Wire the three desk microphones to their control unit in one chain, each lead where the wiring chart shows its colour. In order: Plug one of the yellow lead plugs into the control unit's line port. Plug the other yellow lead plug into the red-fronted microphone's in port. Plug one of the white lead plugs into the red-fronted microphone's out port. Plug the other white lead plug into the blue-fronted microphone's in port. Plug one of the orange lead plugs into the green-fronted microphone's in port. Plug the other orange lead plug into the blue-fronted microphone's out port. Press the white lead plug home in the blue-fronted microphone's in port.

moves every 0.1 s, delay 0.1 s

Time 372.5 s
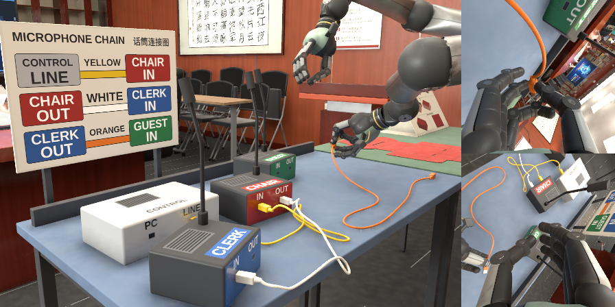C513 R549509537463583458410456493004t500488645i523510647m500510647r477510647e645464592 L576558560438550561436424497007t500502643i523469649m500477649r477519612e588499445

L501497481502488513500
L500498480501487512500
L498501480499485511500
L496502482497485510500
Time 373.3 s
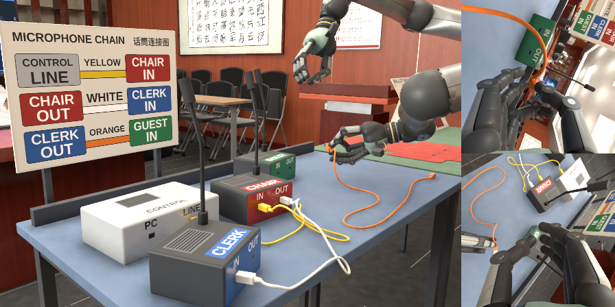C513 R549509537463583458410456493004t500488645i523510647m500510647r477510647e645464592 L571558545407527526468407481007t500502643i523469649m500477649r477519612e593514452

R497507500502500501500 L481503491494483504500
R491515501503499502500 L479503489494483503500
R486523502505498504500 L478504488494483501500
R482530503506499505500 L479507488494483499500
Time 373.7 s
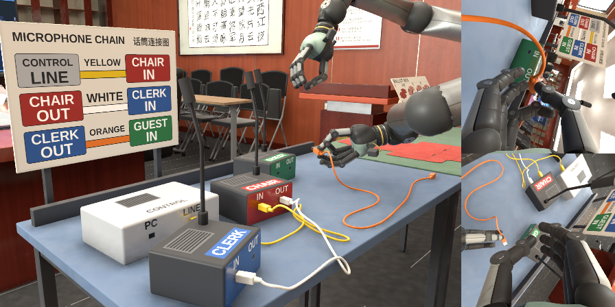C513 R547514538461583460411454491004t500488645i523510647m500510647r477510647e644465591 L562560540403523499477404483007t500502643i523469649m500477649r477519612e598522457

R478537503508500505500 L479508486494484498500
R474543504509500505500 L478508483494483498500
R471544506509501505500 L478508481494483497500
R470542508509502506500 L479507482495485497500
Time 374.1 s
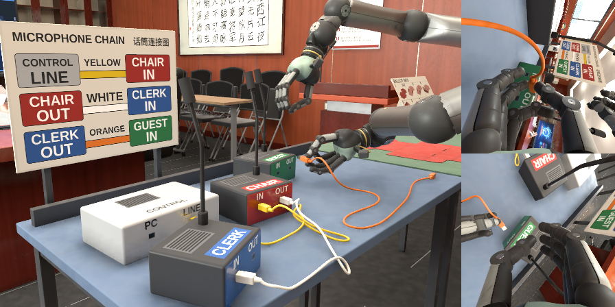C513 R536531540456585470415450484004t500488645i523510647m500510647r477510647e639472586 L552564534407525472479403486007t500502643i523469649m500477649r477519612e603527463

R470540511508503507500 L483509486496488497500
R472537512507503507500 L487510490497491498500
R477535510506502506500e490518481 L491511496498495499500
R483531506504501505500 L494510500499498500500
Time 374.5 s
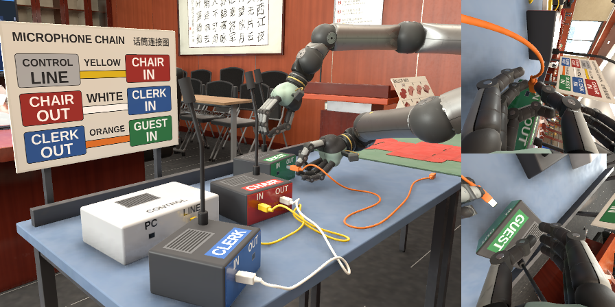C513 R523549545448583481419445481004t500488645i523510647m500510647r477510647e633480578 L545568528414526455477403488007t500502643i523469649m500477649r477519612e606528469

R492524501 L497508501
R499520499 L498507502
R501513498
R501510499
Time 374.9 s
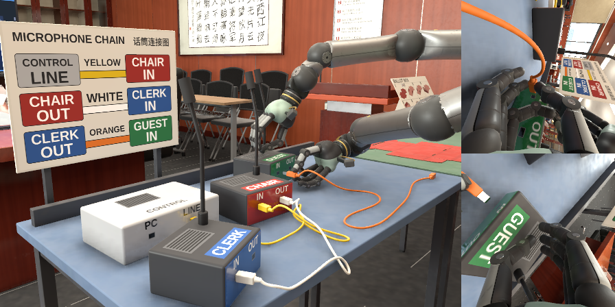C513 R519559546446582483420443480004t500488645i523510647m500510647r477510647e631487574 L543572529415525454477403489007t500502643i523469649m500477649r477519612e608528473

R501505499
hold
hold
R502502499 L498499500502500498500
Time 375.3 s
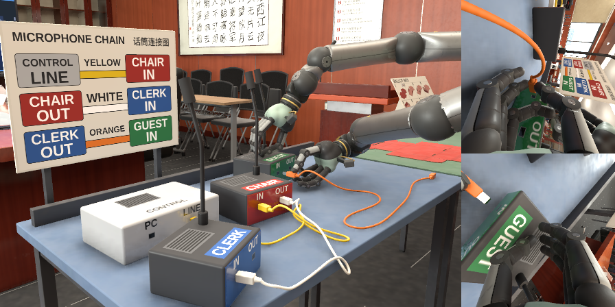C513 R519561546445582483420443480004t500488645i523510647m500510647r477510647e631488573 L543572529415525454477403489007t500502643i523469649m500477649r477519612e608528473

R502505498 L494499501503500496500
R501507498 L493499501503500495500
R500509498 L494500501503501495500
R500508498
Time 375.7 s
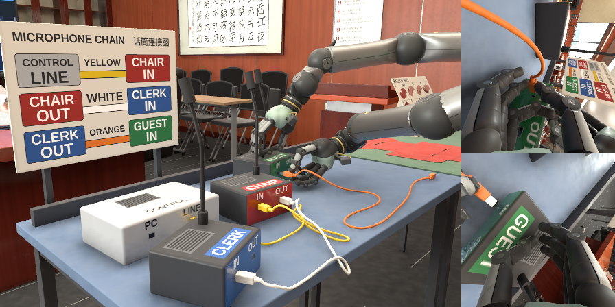C513 R519563546445582483420443480000t500492643i523510647m500510647r477510647e631489573 L541572530416532456472405485007t500502643i523469649m500477649r477519612e608527473

Rt500494504
L499500499
Rt500491505
Rt500490505
Rt500489505
R499506498t500488506
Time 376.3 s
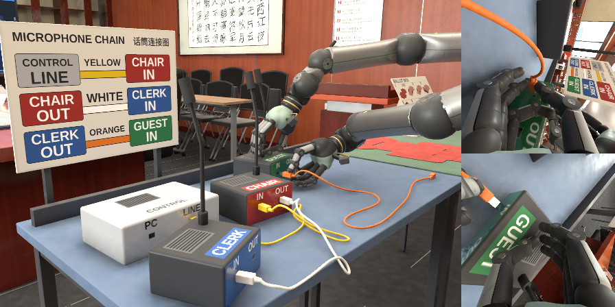C513 R520563546445582483420443480000t500493643i523510647m500510647r477510647e631490573 L540572530417534456470406485007t500502642i523469649m500477649r477519612e607527473

Rt500487506
Rt500486506
Rt500486505 L499500499
Rt500485505
Rt500484505
